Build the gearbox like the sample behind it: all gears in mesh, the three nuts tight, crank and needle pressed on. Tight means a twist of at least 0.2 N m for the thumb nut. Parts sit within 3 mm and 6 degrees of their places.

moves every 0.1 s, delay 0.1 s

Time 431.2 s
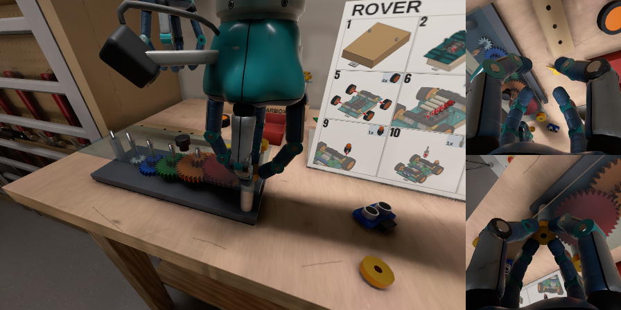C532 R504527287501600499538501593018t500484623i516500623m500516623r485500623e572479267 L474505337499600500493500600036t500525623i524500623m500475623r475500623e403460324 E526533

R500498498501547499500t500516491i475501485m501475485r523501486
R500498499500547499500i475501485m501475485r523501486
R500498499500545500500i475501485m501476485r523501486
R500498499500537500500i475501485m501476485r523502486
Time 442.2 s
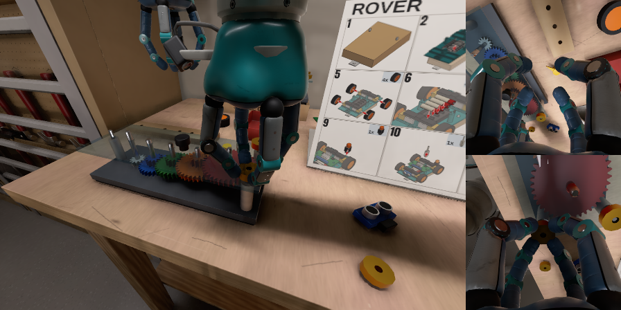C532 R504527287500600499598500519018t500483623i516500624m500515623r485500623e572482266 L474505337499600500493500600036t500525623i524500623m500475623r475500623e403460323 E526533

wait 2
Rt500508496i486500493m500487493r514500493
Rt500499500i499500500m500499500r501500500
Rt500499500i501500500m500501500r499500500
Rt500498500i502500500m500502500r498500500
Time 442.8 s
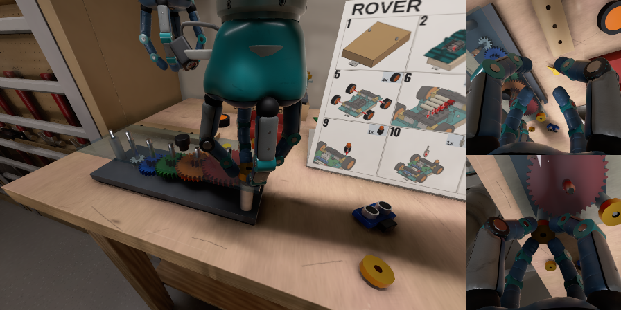C533 R506529287500600499599500515021t500482623i518500624m500516623r483500624e574484266 L476506337499600500492500600036t500525623i524500623m500475623r475500623e405461323 E526533

Rt500497499i503500499m500503499r497500499
R500499499t500494500i507500499m500507499r492500499
Rt500496500r493500499
Ri504500500m500505500r495500500
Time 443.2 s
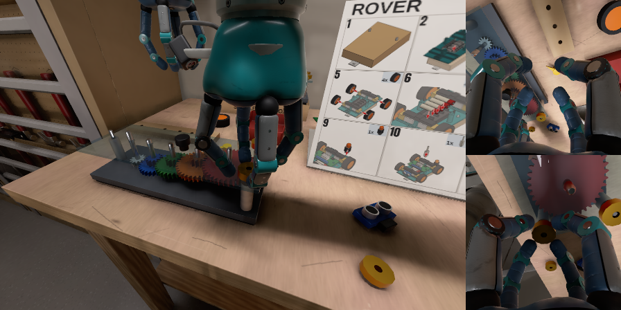C532 R504527287500600499599500514030t500477623i522500623m500521623r478500623e572482266 L474505337499600500493500600036t500525623i524500623m500475623r475500623e403460324 E526533

hold
hold
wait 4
R499498499500494500500
R499498499500482500500
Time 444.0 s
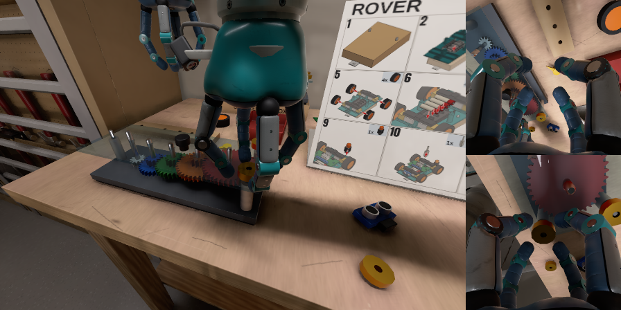C532 R504527287500600499599500514035t500476623i525500623m500524623r475500623e572482266 L474505337499600500493500600036t500525623i524500623m500475623r475500623e403460324 E526533

R499498499500468500500
R500498499500456500500
R500498499500450501500
R500498500500448501500
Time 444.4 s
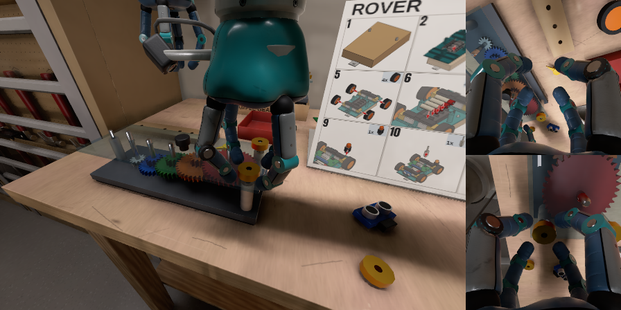C532 R504527287501600499583500556035t500476623i525500623m500524623r475500623e572481267 L474505337499600500493500600036t500525623i524500623m500475623r475500623e403460324 E526533

R500498500500447500500e501491501
R500498500500447500500e501491501
R500498499500447501500
R500499499500447501500
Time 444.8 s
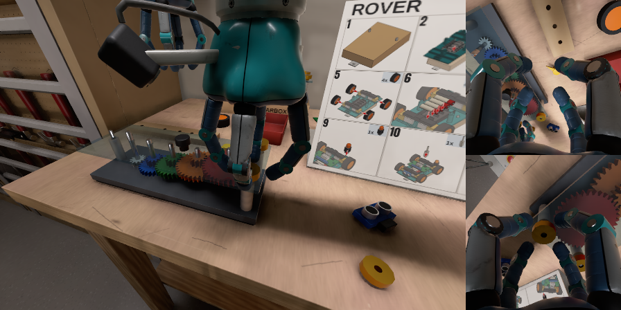C532 R504527287500600499519501598035t500476623i525500623m500524623r475500623e573478267 L474505337499600500493500600036t500525623i524500623m500475623r475500623e403460324 E526533

R500499499500447500500
R499498499500448500500
R499498499500447500500
R500498499500447500500
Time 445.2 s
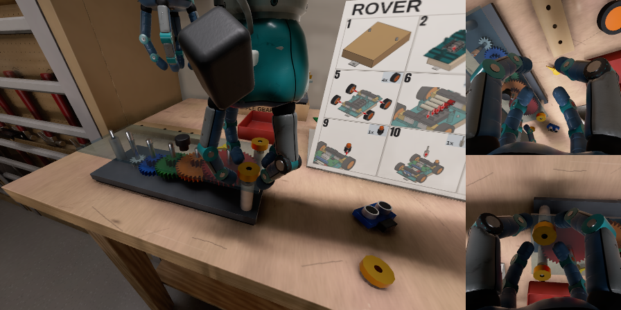C532 R504527287500600499443501582035t500476623i525500623m500524623r475500623e573477267 L474505337499600500493500600036t500525623i524500623m500475623r475500623e403460324 E526533

R500498499500447500500
R500498499499447501500
R500498499499447501500
R500498500500447500500
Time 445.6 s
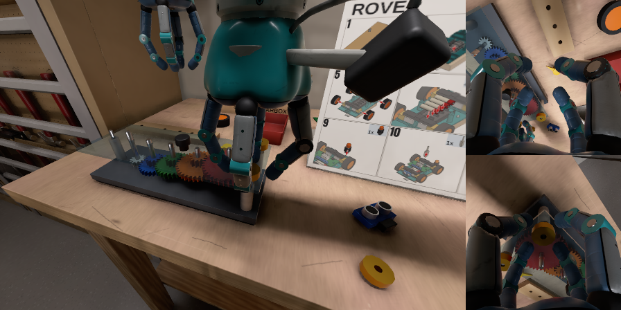C532 R504527287500600499401500517035t500476623i525500623m500524623r475500623e573475267 L474505337499600500493500600036t500525623i524500623m500475623r475500623e403460324 E526533

R499499500501447500500
R499499499500447501500
R500498499500447501500
R500498499500447500500e500494501
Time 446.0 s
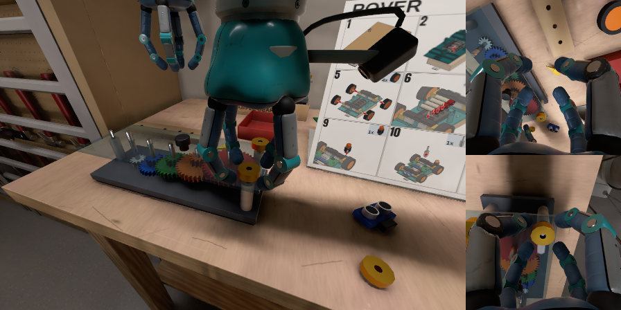C532 R504527287500600499419499441035t500476623i525500623m500524623r475500623e573474267 L474505337499600500493500600036t500525623i524500623m500475623r475500623e403460324 E526533

R499498499500447500500e499494501
R499498500500447501500e500496500
R500498500500447501500
R500499499500447500500
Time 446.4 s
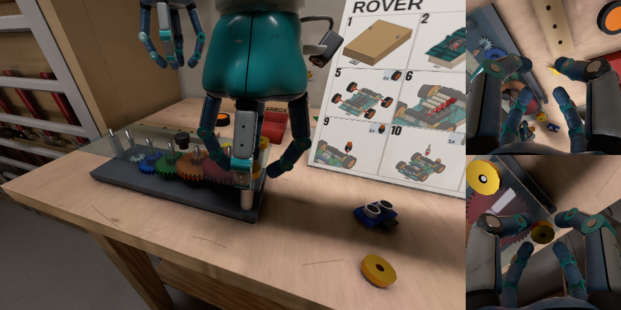C533 R504525286500600499486499401035t500476623i525500623m500524623r475500623e574470267 L475503337500600500493500600036t500525623i524500623m500475623r475500623e404458323 E526533

R500499500500447500500
R500498500500447501500
R500498499500453501500
R500498499500462500500
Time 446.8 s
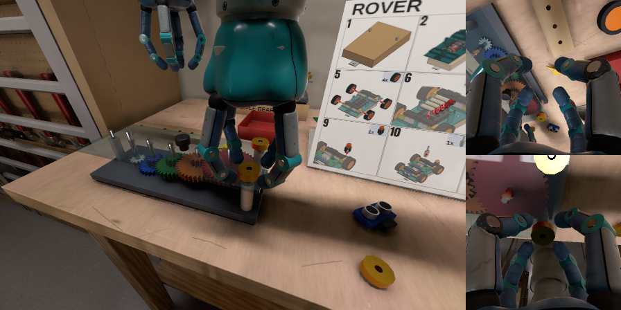C532 R504527287500600499561499421035t500476623i525500623m500524623r475500623e573472267 L474505337499600500493500600036t500525623i524500623m500475623r475500623e403460323 E526533

R499498499500475500500
R499498499500489500500
hold
hold
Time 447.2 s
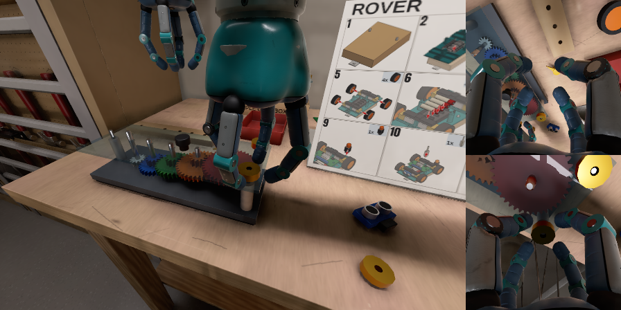C532 R504527287500600499587499450035t500476623i525500623m500524623r475500623e573472267 L474505337499600500493500600036t500525623i524500623m500475623r475500623e403460324 E526533

Rt500504500i495500500m500497500r504500500
Rm500496500r505500500
Rt500505500i494500500r505500500
Rt500505500i494500500m500496500r505500500
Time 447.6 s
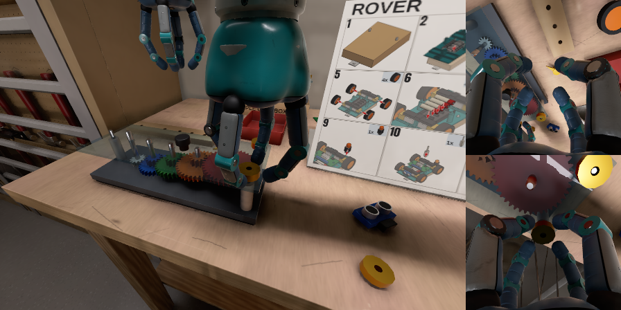C532 R504527287500600499587499450029t500480623i521500624m500522623r479500623e573472267 L474505337499600500493500600036t500525623i524500623m500475623r475500623e403460324 E526533

Rt500504500i494500500m500496500r505500500
Rt500499500i494500499m500496500r505500500
Rt500499500i499500499m500496500r501500500
R500499499m500495500
R500500499t500505498i491500496m500495497r508500496
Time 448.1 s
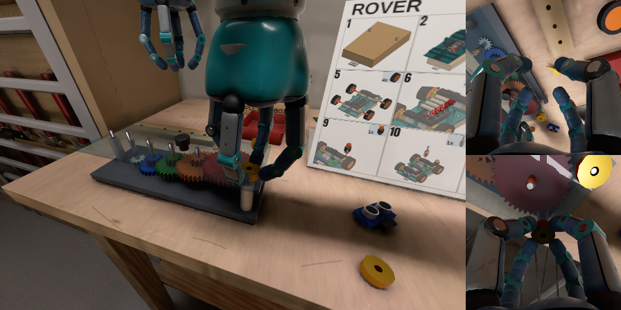C532 R504527287500600499587499450023t500481623i518500624m500518623r482500624e573472267 L474505337499600500493500600036t500525623i524500623m500475623r475500623e403460324 E526533

Rt500511495i482500492m500487493r517500492
Rt500513494i479500490m500484491r519500490
hold
Ri481500490
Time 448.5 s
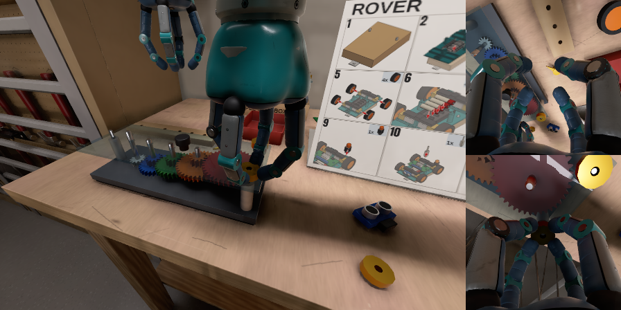C532 R504527287500600499587499450019t500483623i516500623m500516622r483500623e573472267 L474505337499600500493500600036t500525623i524500623m500475623r475500623e403460324 E526533

hold
R500498499500501500500
R499498499500510500500
R499498499500522500500
R500498499500533500500
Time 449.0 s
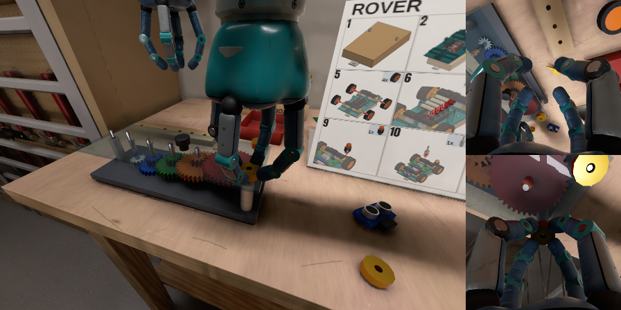C532 R504527287500600499581499441019t500483623i516500623m500516622r484500623e573472267 L474505337499600500493500600036t500525623i524500623m500475623r475500623e403460323 E526533

R500498499500542499500
R499498499500546499500e499498500
R499498499501546499500
R500498499501546500500
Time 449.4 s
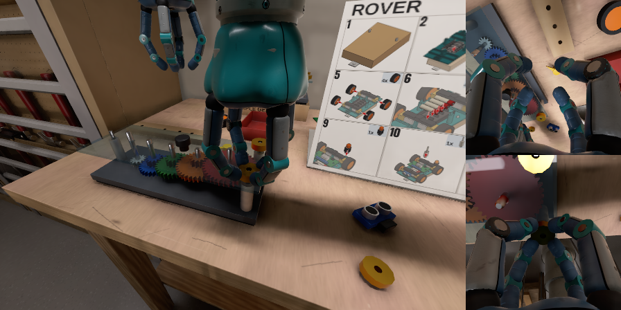C532 R504528287500600499531499405019t500483623i516500623m500516622r484500623e573473267 L474505337500600500493500600036t500525623i524500623m500475623r475500623e403460323 E526533

R500498499500546500500
R500498499500547500500
R500498499500547499500
R500498499500546499500
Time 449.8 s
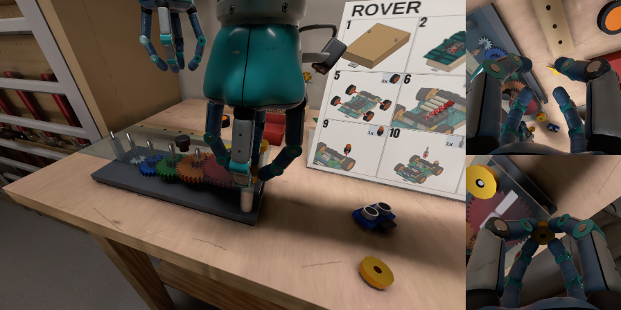C532 R503528287500600499462499407019t500483623i516500623m500516622r483500623e573474267 L474506337499600500493500600036t500525623i524500623m500475623r475500623e403460323 E526533

R500498500500546500500t500512494i479501489r520501490
R500498500500547500500t500511495i481501490m500486493r518501491e501499500
R500498499500547499500i480501489r518501491
R501498499500546499500i480501489r518501491
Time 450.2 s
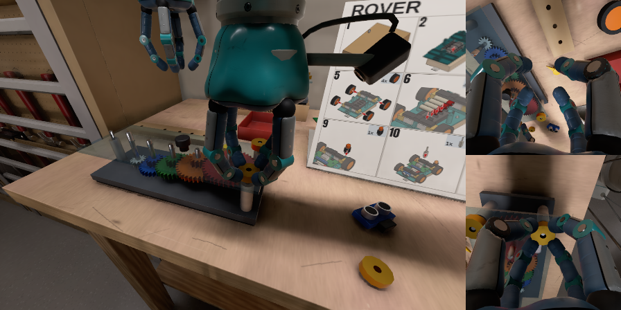C533 R505529287500600499412499453019t500484623i516500623m500516622r484500623e575476267 L476507337499600500492500600036t500525623i524500623m500475623r475500623e405461323 E526533

R501498499500546500500t500513493i478501487m500483491r521501488
R501498499500547499500t500511495i480501489m499485493r518501491
R501498499500547499500t500512494i478501487m499483491r521501489
R501498499500546499500t500514493i476501485m499481489r523501487
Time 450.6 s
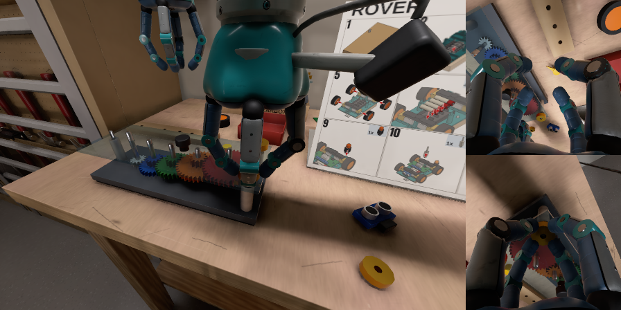C532 R503528287500600499402500521019t500484623i516500623m500516622r484500623e573475267 L474505337499600500493500600036t500525623i524500623m500475623r475500623e403460324 E526533

R501498499500546499500t500515491i474501483m499478487r525501485
R501498499500547499500i474502483r525502485
R500498499500546500500i474502483m499479488r524502485e501500500
R500498499500546500500i474502483r524502485
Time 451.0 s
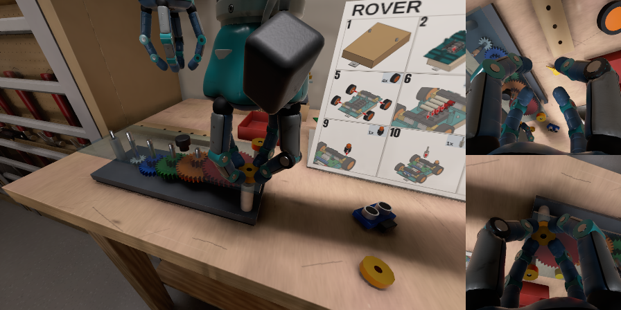C532 R504528287500600499439501579018t500484622i516500623m500516622r484500623e573477267 L474505337499600500493500600036t500525623i524500623m500475623r475500623e403460323 E526533

R500498499500546499500i474502483r524502485
R500498499500547499500t500515492i474502483m499479488r524502485
R501498499501547499500i474502483m499479488r524502485
R500498499501546499500i474502483m499479488r524502485
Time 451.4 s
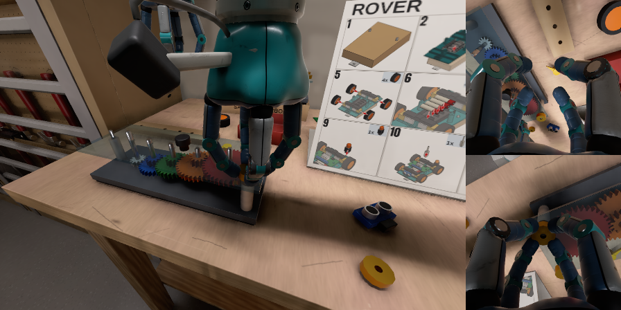C532 R504528287500600499504501600018t500484622i516500623m500516622r484500623e573478267 L474505337499600500493500600036t500525623i524500623m500475623r475500623e403460323 E526533

R500498499500546500500i474502483m499479488r524502485
R500497499500547500500i474502483r524502485
R500497499500547500500i474502483r524502485
R500498499500546499500i474502483r524503485
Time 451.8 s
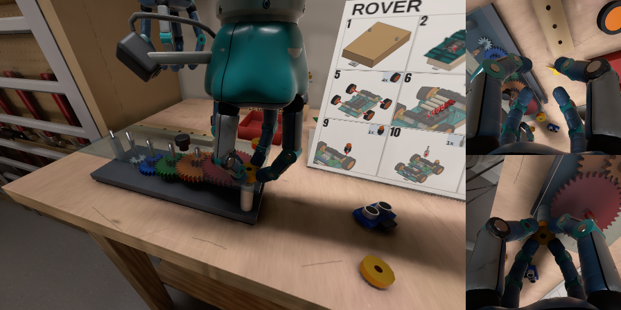C532 R504528287500600499567501574018t500484623i516500623m500516622r484500623e572480267 L474505337499600500493500600036t500525623i524500623m500475623r475500623e403460323 E526533

R500497499500544499500i474503483m499480489r524503486e499501500
R500497498500537500500i474503483m499480489r524503486
R500498498500528500500i474503483m499480489r524503486
R500498498500516500500i473503483m499480489r524503486
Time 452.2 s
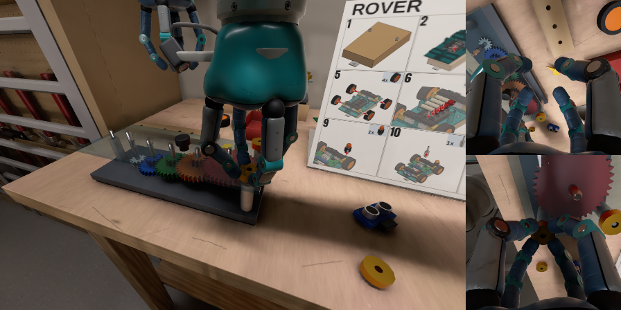C532 R504528287500600499597500523018t500484623i516500623m500516622r484500623e572482266 L474505337499600500493500600036t500525623i524500623m500475623r475500623e403460323 E526533

Ri473503483m499480489r524503485
Ri473503483m499480489r524503485
Ri473503483m499480489r524503485
Rt500512494i479502488m499485492r519502490
Rt500504498i492501497m500495498r507501497
Rt500499500i501500500m500501500r499500500
Rt500498500i502500500m500502500r498500500
Rt500497500i502500500m500503500r497500500
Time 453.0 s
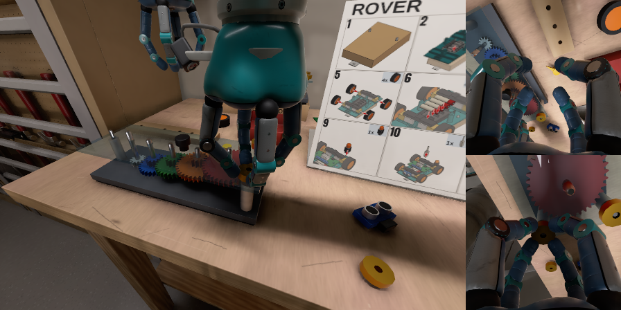C532 R504528287500600499599500514021t500482623i517500624m500517623r483500623e572482266 L474505337499600500493500600036t500525623i524500623m500475623r475500623e403460323 E526533

Rt500496500i503500500m500504500r496500500
Rt500495500i506500499m500505500r494500500
hold
hold
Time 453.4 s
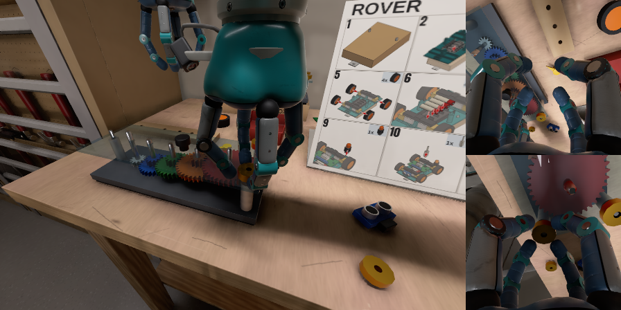C532 R504528287500600499599500514029t500478623i521500624m500521623r479500623e572482266 L474505337499600500493500600036t500525623i524500623m500475623r475500623e403460324 E526533

Ri501500500m500502501
hold
hold
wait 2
R499498500500498500500
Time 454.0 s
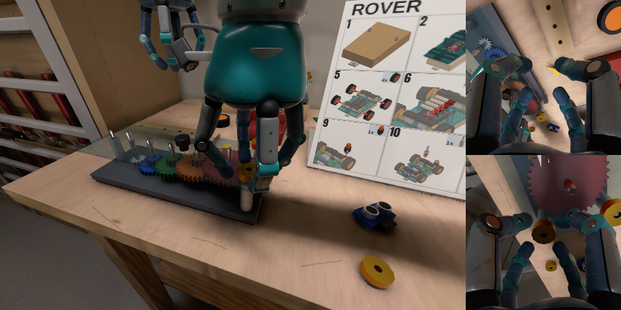C532 R504528287500600499599500514035t500476623i524500623m500524623r476500623e572482266 L474505337499600500493500600036t500525623i524500623m500475623r475500623e403460324 E526533

R500498500500488500500
R500497499500475500500
R500497499500461500500
R500498499500452500500
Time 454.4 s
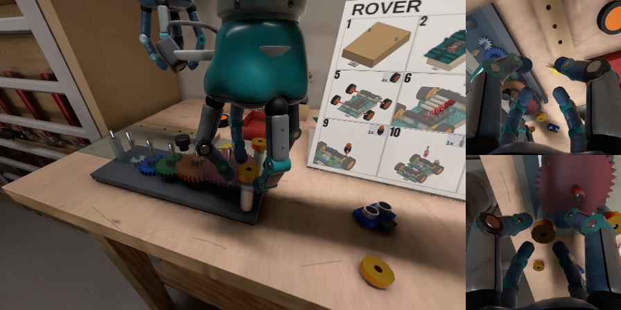C532 R504527287500600499592500540035t500476623i524500623m500524623r476500623e572481266 L474505337499600500493500600036t500525623i524500623m500475623r475500623e403460324 E526533

R500498499500448501500
R500498499500446501500
R500499499500446500500
R500499499500447500500
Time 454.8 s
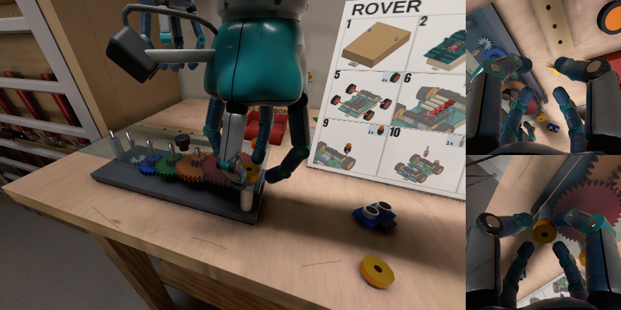C532 R504527287500600499537501593035t500476623i524500623m500524623r476500623e573479267 L474505337499600500493500600036t500525623i524500623m500475623r475500623e403460324 E526533

R500498500500447501500
R500498500500446501500
R500498499500446500500e500492501
R499498499500446500500e500492501
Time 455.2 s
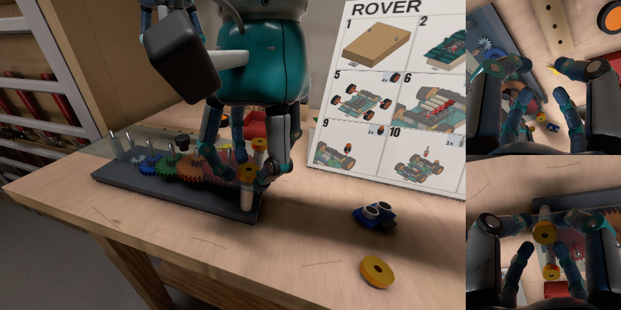C533 R506529287500600499458501591035t500476623i524500623m500524623r476500623e575479267 L476507337499600500492500600036t500525623i524500623m500475623r475500623e405461323 E526533

R499499500500447501500
R500499500500446501500
R500498499500446500500
R499498499500447500500
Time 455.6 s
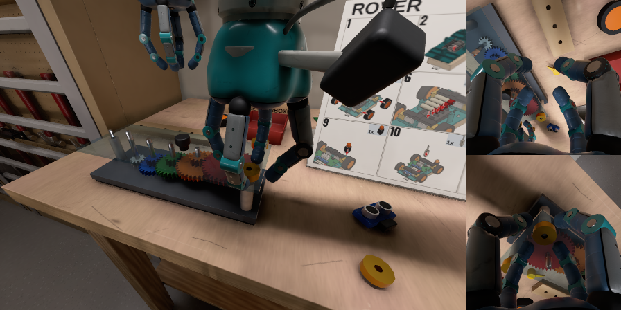C532 R504527287500600499405500532035t500476623i524500623m500524623r476500623e573475267 L474505337499600500493500600036t500525623i524500623m500475623r475500623e403460324 E526533

R499498499500447500500
R500498499500446500500
R500498499500446501500
R500499499500446501500
